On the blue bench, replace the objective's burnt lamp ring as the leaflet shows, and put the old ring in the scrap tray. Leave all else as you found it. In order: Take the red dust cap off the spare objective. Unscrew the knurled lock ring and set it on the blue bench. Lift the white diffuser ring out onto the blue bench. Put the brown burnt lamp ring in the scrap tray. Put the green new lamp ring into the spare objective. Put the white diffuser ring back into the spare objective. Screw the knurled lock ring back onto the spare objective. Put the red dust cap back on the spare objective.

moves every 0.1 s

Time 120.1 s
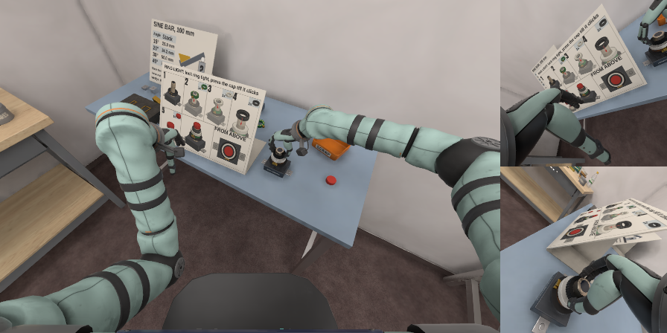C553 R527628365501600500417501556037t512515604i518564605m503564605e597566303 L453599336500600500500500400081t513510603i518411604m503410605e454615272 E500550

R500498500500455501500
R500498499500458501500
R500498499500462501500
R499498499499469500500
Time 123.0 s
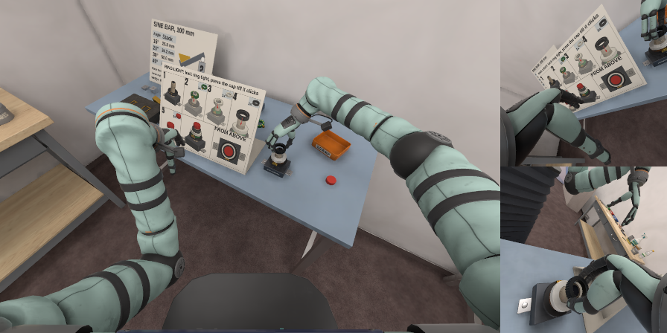C553 R527621365499600501403499474037t512514604i518564605m503564605e579568309 L453599336500600500500500400081t513510603i518411604m503410605e454615272 E500550

R500494498
R500495498
R500496499
R500497499
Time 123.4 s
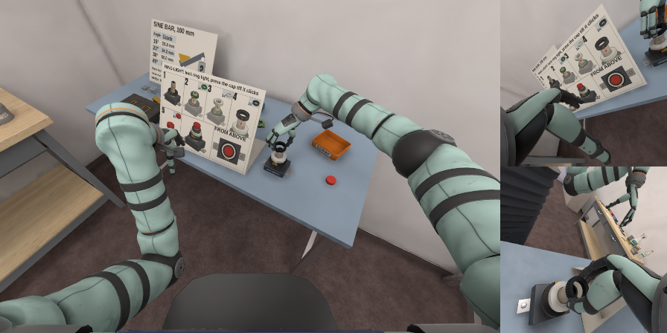C553 R527619365499600501403499474037t512514604i518564605m503564605e580567309 L453599336500600500500500400081t513510603i518411604m503410605e454615272 E500550

hold
hold
R502498496500502499500
R505498493500504499500
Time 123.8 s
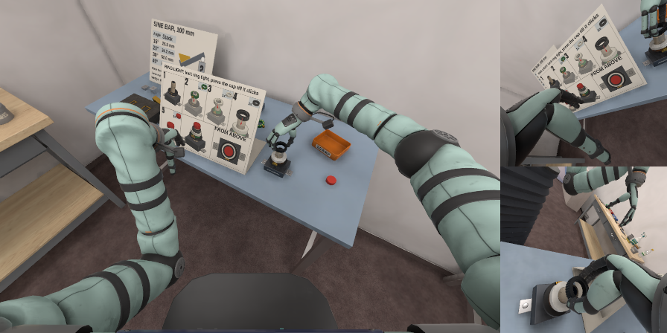C553 R527619364500600500403500476037t512514604i518564605m503564605e581567309 L453599336500600500500500400081t513510603i518411604m503410605e454615272 E500550

R509497489500507500500
R514497485500510500500e531498489
R518498481500512501500t501515497i500490498m501495498
R520500478500514501500t501517497i500489498m501494499
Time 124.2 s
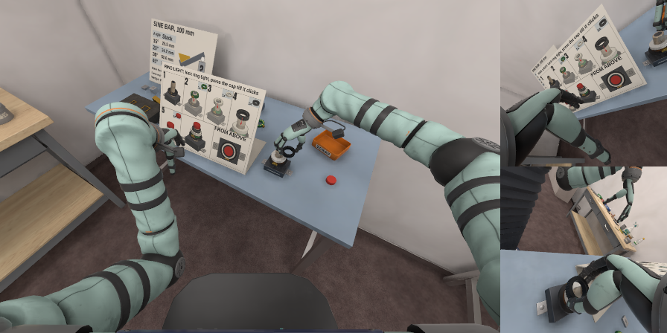C553 R533619359500600501401500490037t512514604i518564605m503564605e595566303 L453599336500600500500500400081t513510603i518411604m503410605e454615272 E500550

R520501477499514500500t501519496i500487497m501493498
R519501477499514500500
R518503477499515500500
R518506478499515500500i499489498
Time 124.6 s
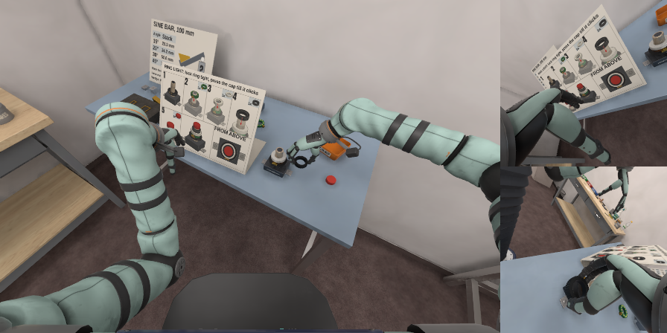C553 R543621348500600501401500515037t512514604i518563605m504564605e610565293 L453599336500600500500500400081t513510603i518411604m503410605e454615273 E500550

R517511479500514500500
R515516481500514500500
R512521484499514500500
R510524488499514500500
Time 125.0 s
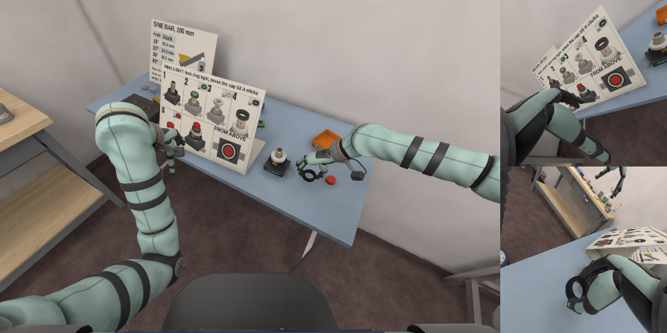C553 R549629341500600500407500537037t512514604i518563605m504564605e618566284 L453599336500600500500500400081t513510603i518411604m503410605e454615273 E500550

R507526491500514500500t502516497i499490498m500495499
R504526493500514500500t502513498i499492499m500496499
R502523495500510500500t502514498
R501520497501505500500t502516497i499490498m500495499
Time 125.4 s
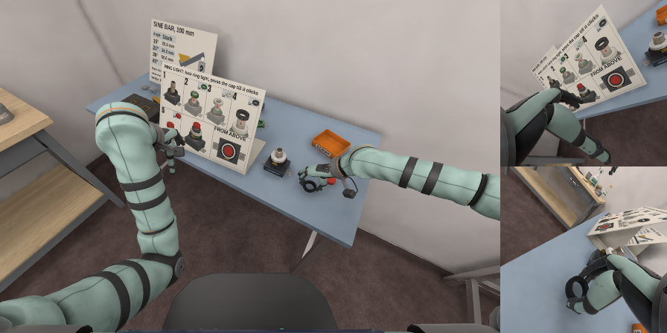C553 R551641339500600500415500553037t513514604i518564605m504564605e620571280 L453599336500600500500500400081t513510603i518411604m503410605e454615273 E500550

R500514498t501514497i499491498
R500508498t501513498
R500503499i500492499m500496499
hold
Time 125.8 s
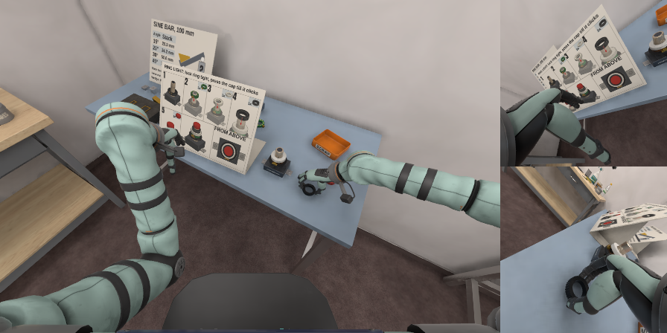C553 R552645339500600500415500553037t513514604i518564605m503564605e619573279 L453599336500600500500500400081t513510603i518411604m503410605e454615273 E500550

hold
hold
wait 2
R498498499
hold
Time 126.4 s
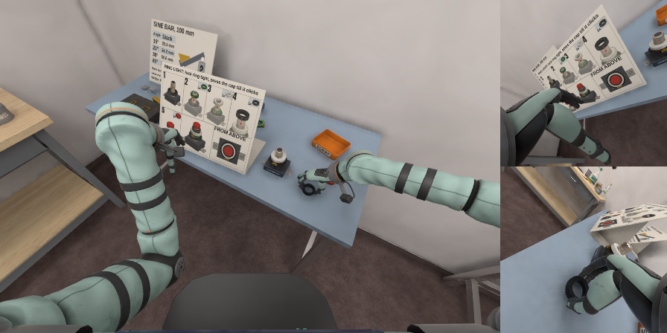C553 R551645339500600500415500553037t513514604i518564605m503564605e619573279 L453599336500600500500500400081t513510603i518411604m503410605e454615273 E500550

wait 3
R499499499
R499500499
R500500499
R500500499
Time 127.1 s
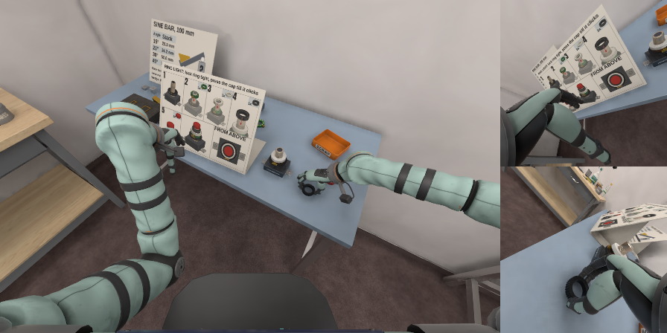C553 R552645339500600500415500553037t513514604i518564605m503564605e619574279 L453599336500600500500500400081t513510603i518411604m503410605e454615273 E500550

R499500499
R499500499
R499500499
R499500499
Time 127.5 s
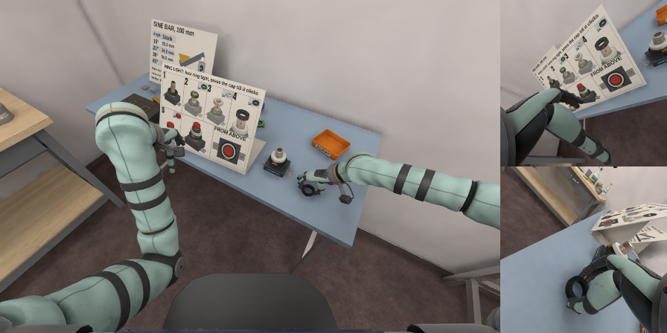C553 R551646339500600500415500553037t513514604i518564605m503564605e619574279 L453599336500600500500500400081t513510603i518411604m503410605e454615273 E500550

R500500500
R500500500
R499500499
R499501498
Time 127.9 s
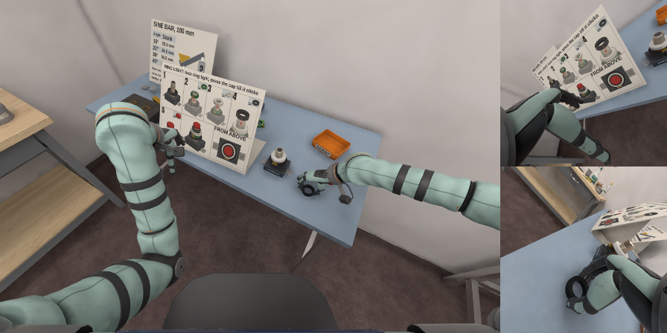C553 R552647339500600500415500553037t513514604i518564605m503564605e619575279 L453599336500600500500500400081t513510603i518411604m503410605e454615273 E500550

R500501499
R499498499t501514497i499491498m500495499
Rt501515497i499490498
hold
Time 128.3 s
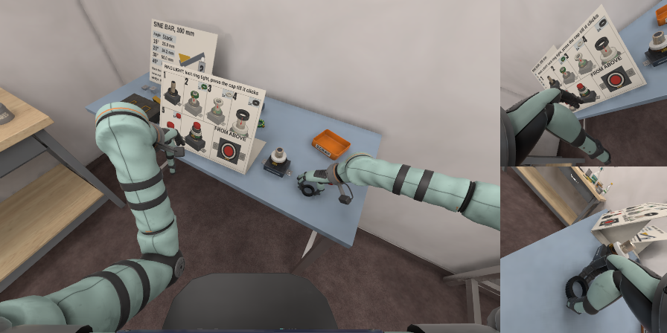C553 R552647339500600500415500553037t513514604i518564605m503564605e619575279 L453599336500600500500500400081t513510603i518411604m503410605e454615273 E500550

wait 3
Rt501511498i500493499m501496499
R500499499t500504500i500498500m500499500
Rt500499500i500501500m500501500
Rt500499500i500501500m500501500
Rt500498500i500502500m500502500
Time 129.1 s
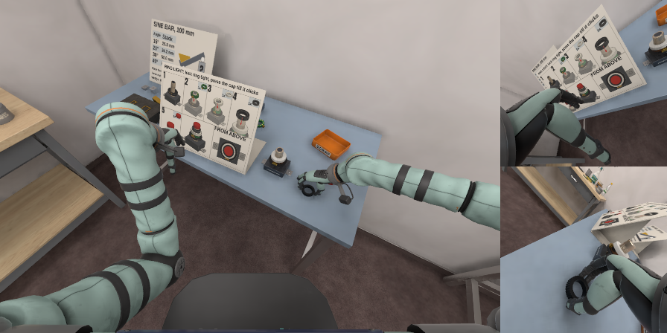C553 R552647339500600500415500553041t513512604i518566605m503566605e619575279 L453599336500600500500500400081t513510603i518411604m503410605e454615273 E500550

Rt500498500i500502500m500502500
Rt500495500i500505500m500505500
R499498499m500504500
Rt500497500
hold
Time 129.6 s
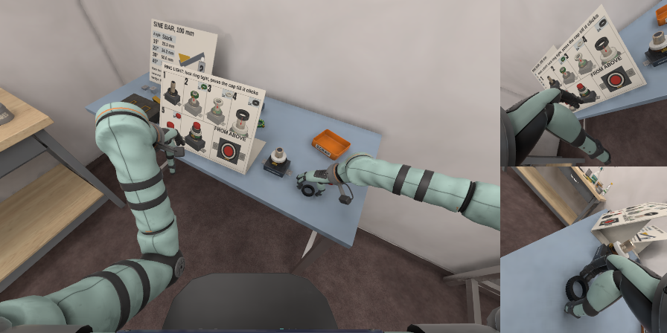C553 R552647339500600500415500553050t512508604i518571605m503570605e619575279 L453599336500600500500500400081t513510603i518411604m503410605e454615273 E500550

hold
hold
R499494499t500495500i500505500m500505500
R499488499t500491500i500509500m500509500
R498480499500501500500
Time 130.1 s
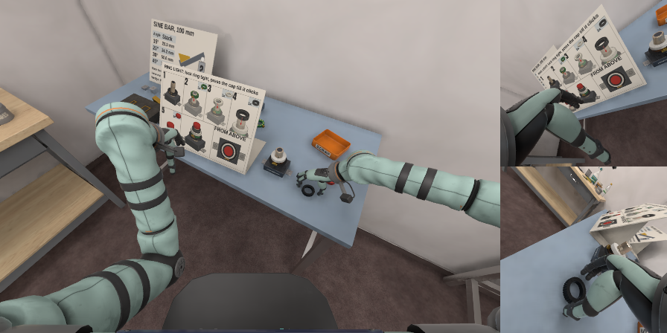C553 R552643339500600500415500553061t512503605i518577606m503576605e619573279 L453599336500600500500500400081t513510603i518411604m503410605e454615273 E500550

R497472500500503500500
R497466502500507500500
R495462504500511500500
R492462506500512500500
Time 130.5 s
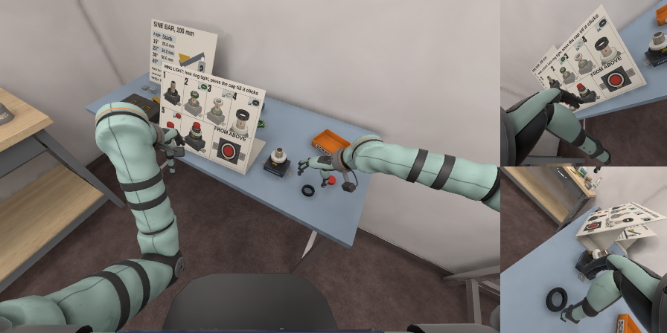C553 R550629341500600501423500563068t512499604i518580605m503579605e621566279 L453599336500600500500500400081t513510603i518411604m503410605e454615273 E500550

R487464510500512500500
R481470516500512500500
R477476522500512500500
R474481526500512500500
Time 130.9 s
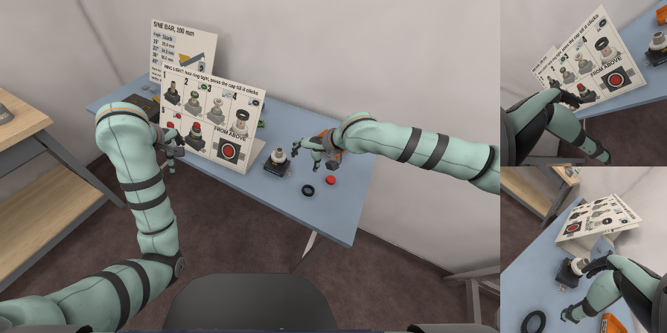C553 R543618348500600500434500575068t512499604i518580605m503579605e617563287 L453599336500600500500500400081t513510603i518411604m503410605e454615273 E500550

R473486527500513500500
R473492527500513500500
R473498526501512499500
R475507523501511500500
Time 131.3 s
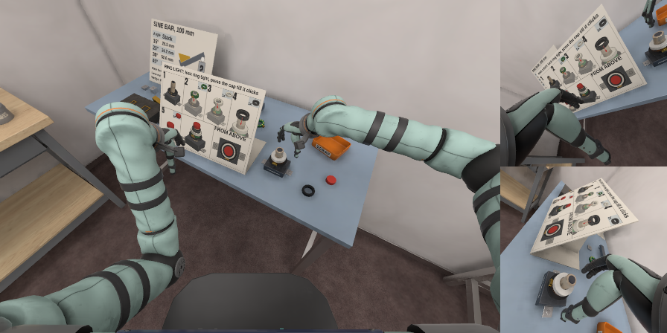C553 R530615361501600500452501588068t512499604i518580605m503579605e604564298 L453599336500600500500500400081t513510603i518411604m503410605e454615273 E500550

R480517519501509500500
R489524511501506500500
R496526503
R500520498
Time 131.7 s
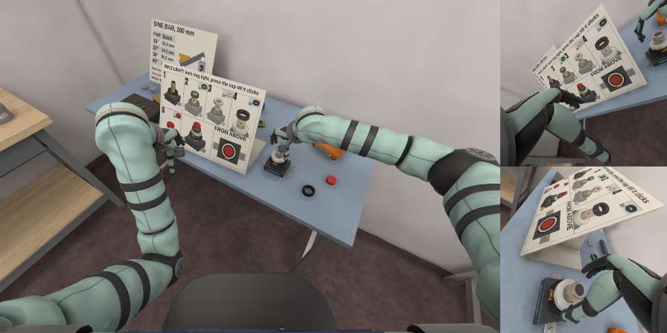C553 R526625366500600500458501591068t512499604i518580605m503579605e596571301 L453599336500600500500500400081t513510603i518411604m503410605e454615272 E500550

R501512497
R500506498
hold
hold
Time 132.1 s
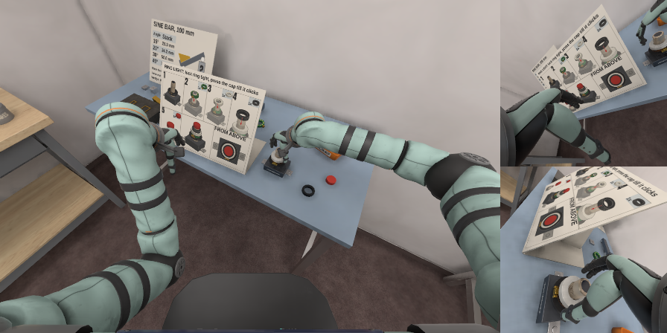C553 R526628365500600500458500591068t512499604i518580605m503579605e595573301 L453599336500600500500500400081t513510603i518411604m503410605e454615273 E500550

hold
R500502499t500502500i500498500m500498500
R500505499t500505500i499497500
R500506499t500502500i500498500
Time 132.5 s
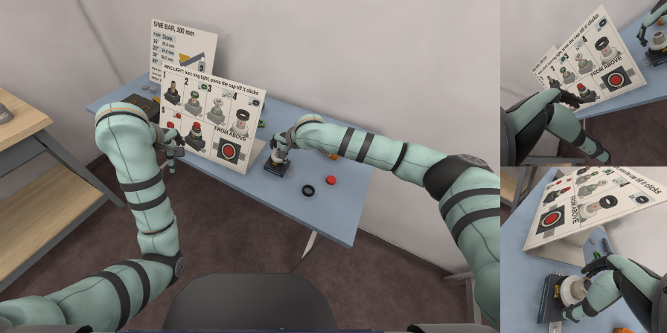C553 R526629366500600500458500591065t512501604i518578605m503578605e595574300 L453599336500600500500500400081t513510603i518411604m503410605e454615273 E500550

R500505499t500506500i500496500m500497500
R500502498t500499500i500499500m501500500
R500500498t500499500i500501500
Ri500502500m500501500
Ri500501500
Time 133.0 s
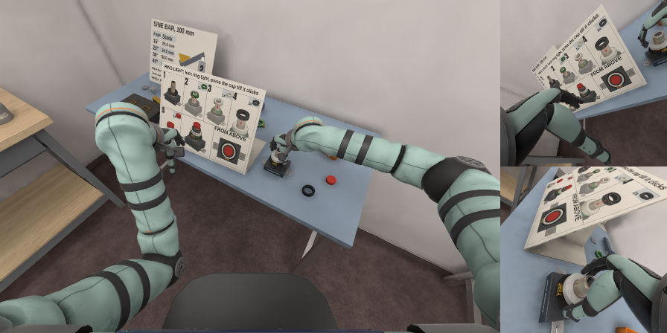C553 R526631365500600500458500591063t512502604i518577605m503577605e595575300 L453599336500600500500500400081t513510603i518411604m503410605e454615273 E500550

Rt500503500i500497500m500497500
Rt500505500i500496500m500495500
Ri500495500m500495500
Rt500505500i500495500m500495500
Rt500504500i500495500m500495500
Rt500504500i500495500m500495500
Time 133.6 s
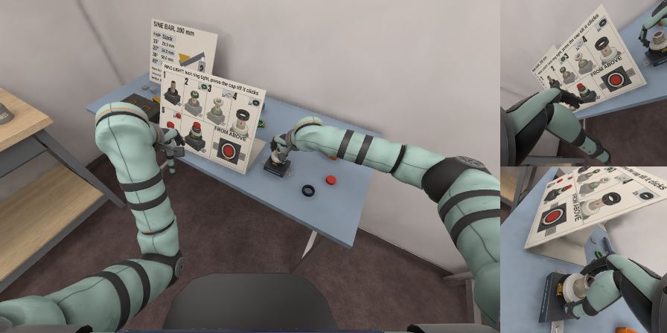C553 R526631365500600500458500591050t512508604i518571605m503570605e595575300 L453599336500600500500500400081t513510603i518411604m503410605e454615273 E500550

Rt500504500i499500500m500500501
R500498499t500503500i500498500m500499500
Rt501509499i500494499m500497499
Rt501515498i500490499m500494498
Rt501516498i500489499m500494499
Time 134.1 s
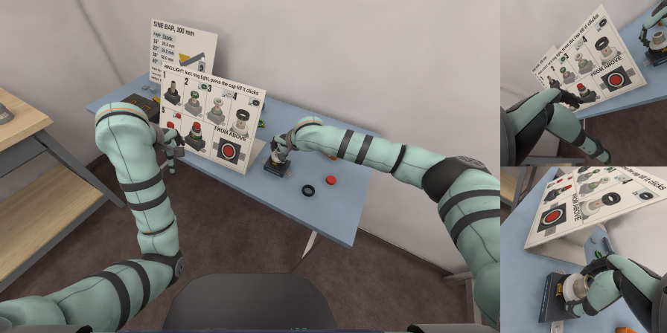C553 R527631365500600500458500591048t513509604i518570605m503570605e595575300 L453599336500600500500500400081t513510603i518411604m503410605e454615273 E500550

Rt501517498i499488499m500493499
hold
Rm500493499
Rt500517498
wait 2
R501499499
hold
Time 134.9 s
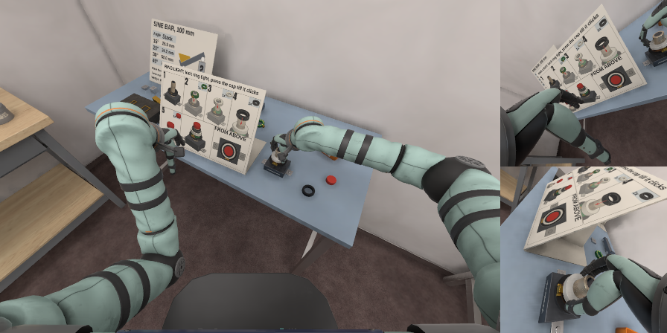C553 R527631365500600500458500591046t513510604i518569605m503569605e595575300 L453599336500600500500500400081t513510603i518411604m503410605e454615273 E500550

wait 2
R501498499
hold
R501496499
R501494499
R501493499
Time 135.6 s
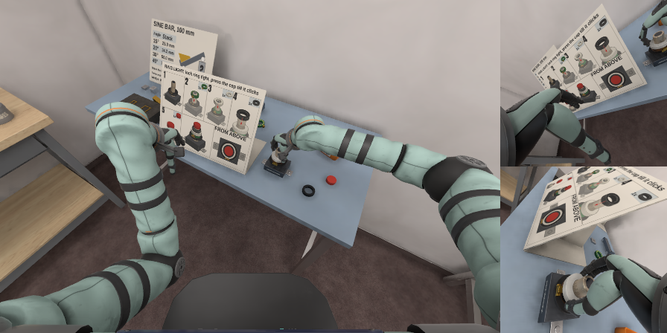C553 R527631365500600500458500591046t513510605i518569605m503569605e596575300 L453599336500600500500500400081t513510603i518411604m503410605e454615273 E500550

R500492499
R500492499
R501493499t498517498m501493499
R501493499
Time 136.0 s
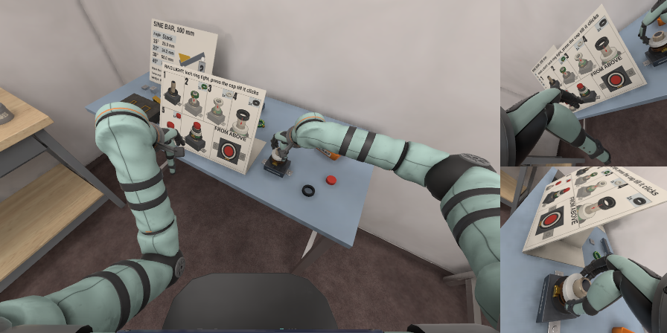C553 R527628365500600500458500591046t513510605i518569605m503569605e596573300 L453599336500600500500500400081t513510603i518411604m503410605e454615273 E500550

R500493499
R500493499
R501493500
R501492500
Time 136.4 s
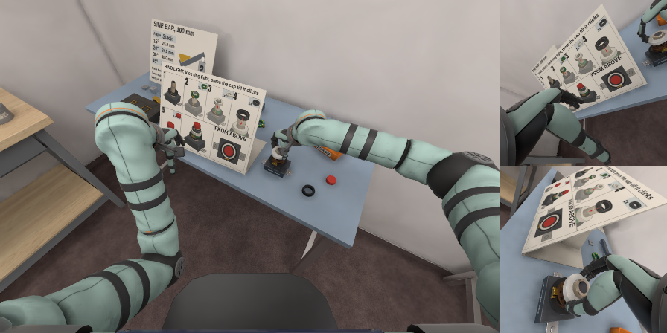C553 R527626365500600500458500591046t512510605i518569605m504569605e596572301 L453599336500600500500500400081t513510603i518411604m503410605e454615273 E500550

R501492499
R501493499
R501494499
R501493499
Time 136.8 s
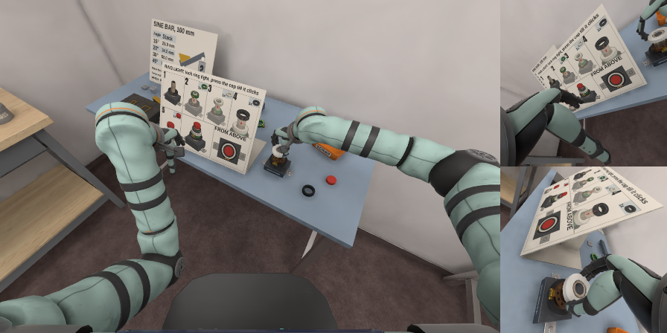C553 R527624365500600500458500591046t512510605i518569605m504569605e597571301 L453599336500600500500500400081t513510603i518411604m503410605e454615273 E500550

R501492499
R501492499
R501492499
R500493499t501517498
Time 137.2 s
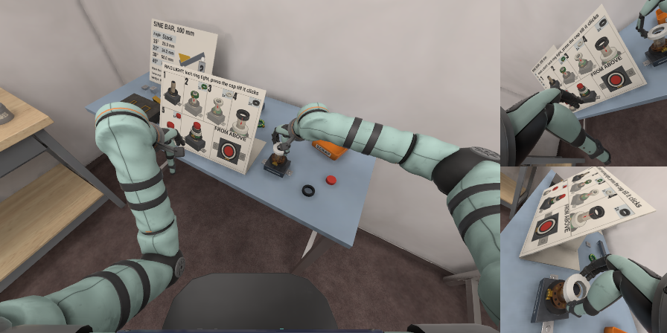C553 R527621366500600500458500591046t511510605i518568605m504569605e597570301 L453599336500600500500500400081t513510603i518411604m503410605e454615273 E500550

R499494499
hold
R499497498
Rt503518498
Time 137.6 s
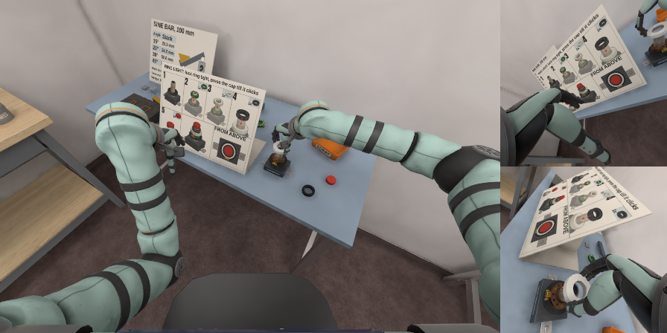C553 R527620366500600500458500591046t511510605i518568605m504569605e597569301 L453599336500600500500500400081t513510603i518411604m503410605e454615273 E500550

R500498499
hold
hold
R503498499
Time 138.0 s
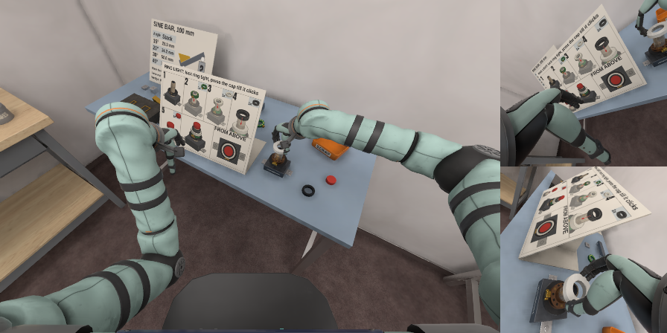C553 R527620366500600500458500591046t513510605i518569605m504569605e597569301 L453599336500600500500500400081t513510603i518411604m503410605e454615273 E500550

R508497499
R516497498
R524497498500501500500
R530499498
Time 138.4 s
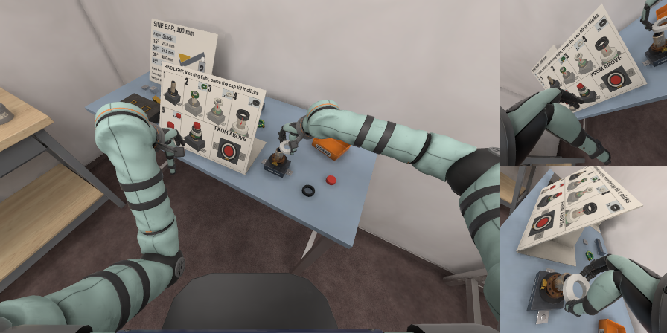C553 R534619365500600500459500591046t513510605i518569605m504569605e602568298 L453599336500600500500500400081t513510603i518411604m503410605e454615273 E500550

R534502497500501500500
R534507497500502500500
R531512498
R525518498500501499500
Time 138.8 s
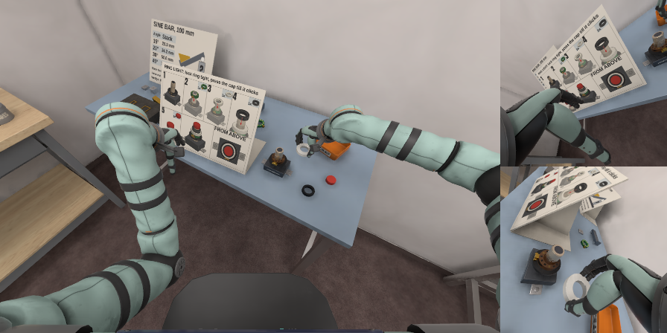C553 R549623365500600500461500592046t513510605i518569605m504569605e610568292 L453599336500600500500500400081t513510603i518411604m503410605e454615273 E500550

R519525497500502499500e505508492
R512530497e501512494
R507531498500501500500e496516497
R504528499500502500500
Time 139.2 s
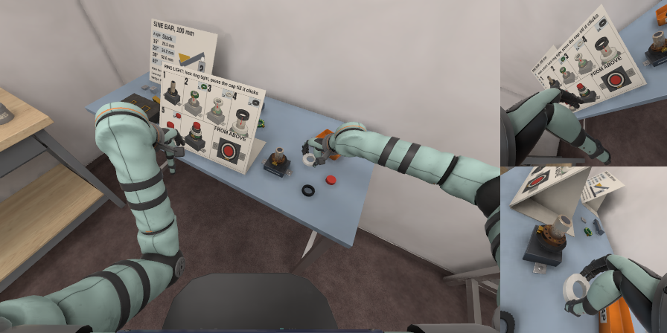C553 R555634364500600500462500593046t513510605i518568605m504569605e611573289 L453599336500600500500500400081t513510603i518411604m503410605e454615273 E500550

R502524499
R500516499
R499509499
R499504499
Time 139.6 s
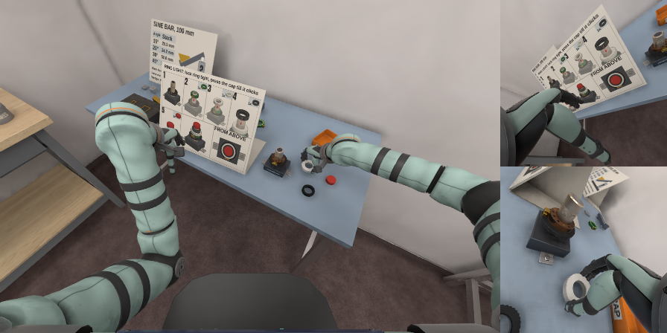C553 R556644364500600500464500593046t513510605i518568605m504569605e609578288 L453599336500600500500500400081t513510603i518411604m503410605e454615273 E500550

hold
R499498499
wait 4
R498498499
hold
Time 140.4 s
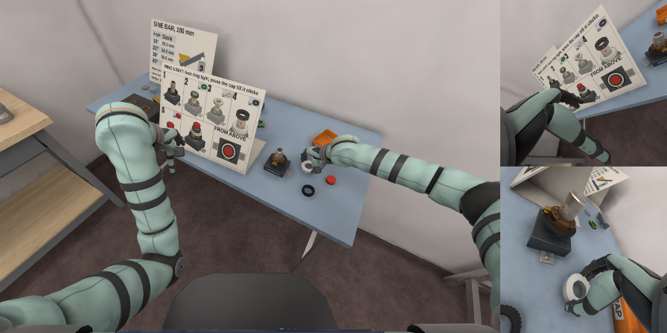C553 R555645364500600500464500593046t513510605i518568605m504569605e609578288 L453599336500600500500500400081t513510603i518411604m503410605e454615273 E500550

hold
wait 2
R499499499
R499500499
R500500499
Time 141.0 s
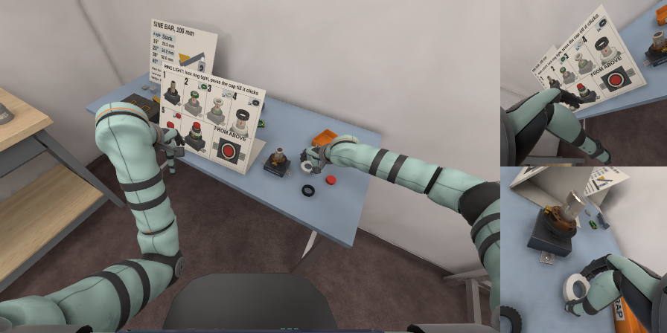C553 R555646364500600500464500593046t513510605i518568605m504569605e609578288 L453599336500600500500500400081t513510603i518411604m503410605e454615273 E500550

R500500499
R500500499
R499500499
R499500499
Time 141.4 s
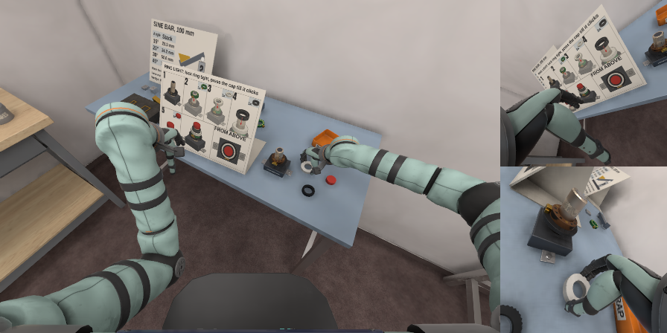C553 R555646364500600500464500593046t513510605i518568605m504569605e608579288 L453599336500600500500500400081t513510603i518411604m503410605e454615273 E500550

R499500499t500518497i500489499m500493499
R500500499
R500501499
R499498499
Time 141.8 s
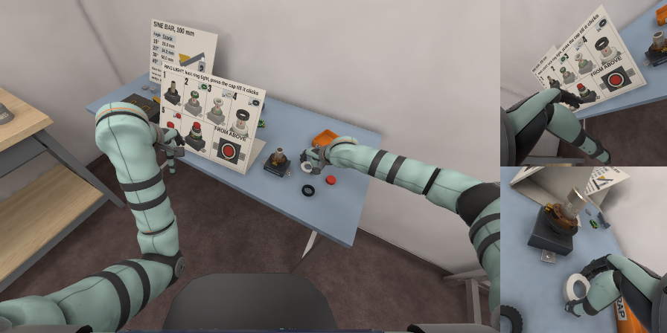C553 R555647365500600500464500593046t512510605i518568605m503569605e608579289 L453599336500600500500500400081t513510603i518411604m503410605e454615273 E500550

hold
hold
R500499499
hold
hold
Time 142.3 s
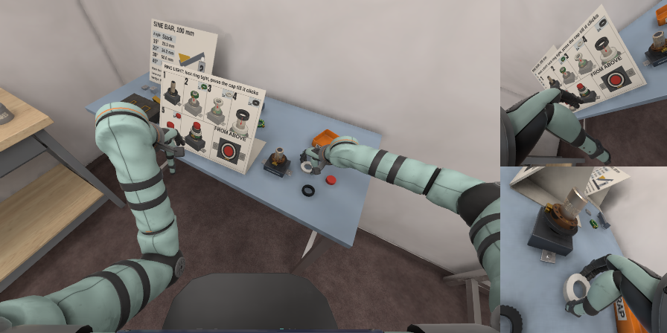C553 R555647364500600500464500593046t512510605i518568605m503569605e608579288 L453599336500600500500500400081t513510603i518411604m503410605e454615273 E500550

Rt502517498i499490499
Rt501508500i500495500m500497500
Rt500499500i500501500m500501500
hold
Rt500499500i500502500m500502500
Rt500498500i500502500m500502500
Rt500497500i500503500m500503500
Rt500493500i500506500m500506500
Rt500495500i499505500m500505500
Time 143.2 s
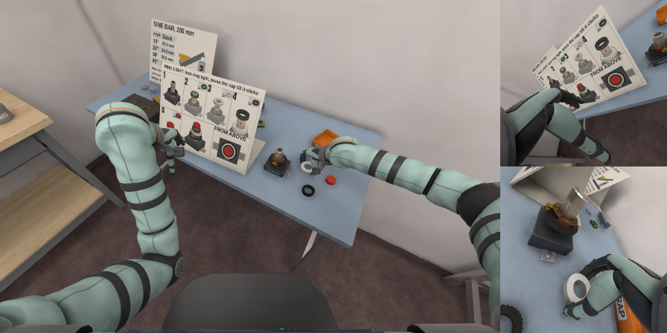C553 R555647364500600500464500593058t512504605i519575606m503575606e608579288 L453599336500600500500500400081t513510603i518411604m503410605e454615273 E500550

Rt501497500m500503500
hold
hold
R499494498501501500500
R499489498
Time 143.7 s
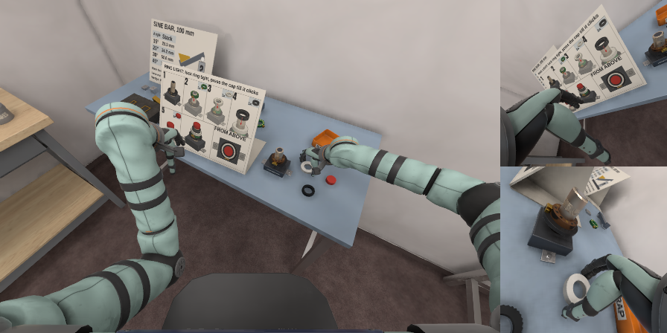C553 R555646364500600500464500593062t513502605i518576606m503577605e609579288 L453599336500600500500500400081t513510603i518411604m503410605e454615273 E500550

R499483498500501500500
R498477498
R497471499500501500500
R495467500500502500500
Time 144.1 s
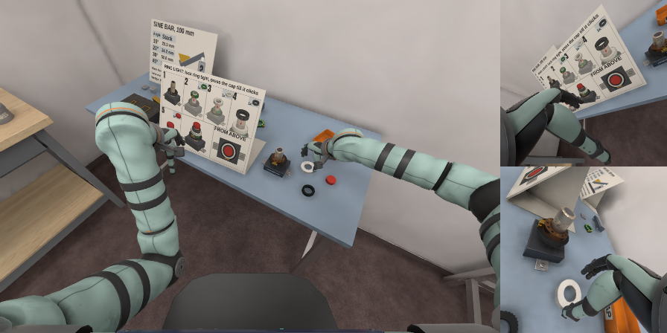C553 R555637364500600501466499594062t513502605i518577606m503577605e611574288 L453599336500600500500500400081t513510603i518411604m503410605e454615273 E500550

R494466500500502500500
R491467500500502500500
R487470500500502500500
R482473500500502500500
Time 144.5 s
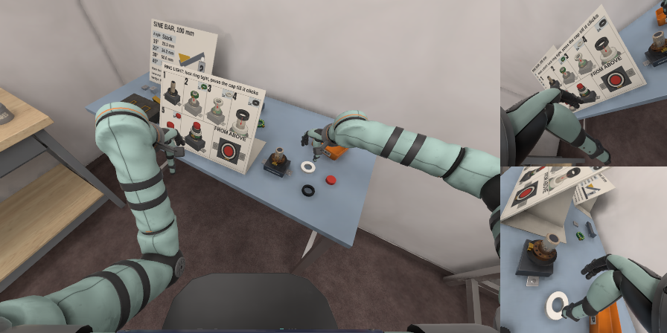C553 R552625364500600501469499595062t513502605i518577606m503577605e611568291 L453599336500600500500500400081t513510603i518411604m503410605e454615273 E500550

R476477500500502500500
R472481501500502500500
R469487501500502500500
R468493501500502500500
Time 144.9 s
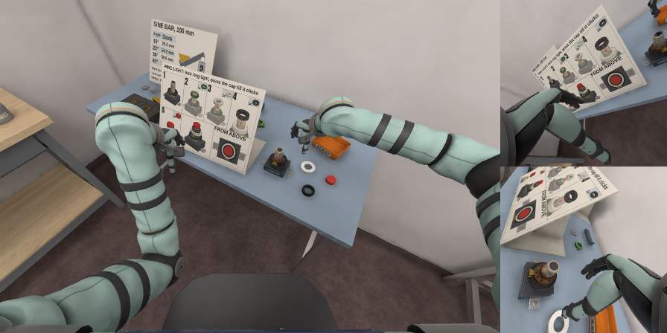C553 R540615365500600501472499596062t513502605i518577606m503577605e605567297 L453599336500600500500500400081t513510603i518411604m503410605e454615273 E500550

R468498501500502500500
R470504500500502500500
R479515499500502500500
R490525499500502500500
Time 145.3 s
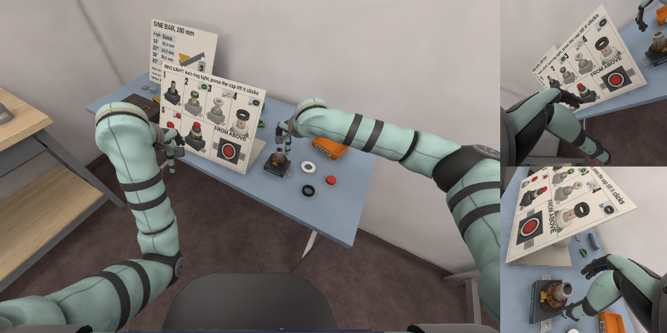C553 R528619366501600500475500597062t513502605i518577606m503577605e596570302 L453599336500600500500500400081t513510603i518411604m503410605e454615273 E500550

R496527499501502500500
R499523499
R500516499e497506499
R500509499500501500500
